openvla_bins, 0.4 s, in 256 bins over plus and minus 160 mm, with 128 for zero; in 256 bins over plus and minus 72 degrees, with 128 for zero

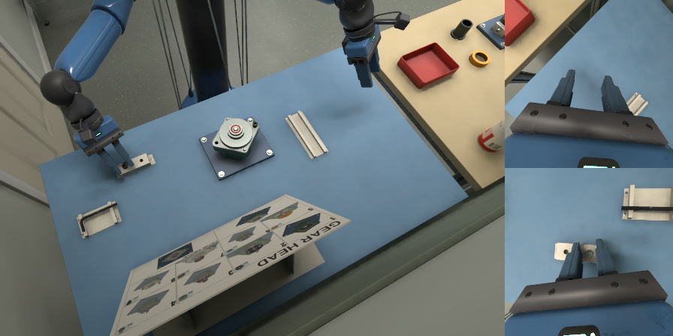R -334 -8 783, 34 73 59, -76 58 -28, 26. L 308 -243 792, 44 58 69, -48 80 -37, 47. Base. Camera 763, 3 -40 -92

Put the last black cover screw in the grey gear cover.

128 128 128 128 128 128 0 128 128 128 128 128 128 128 128 128 128
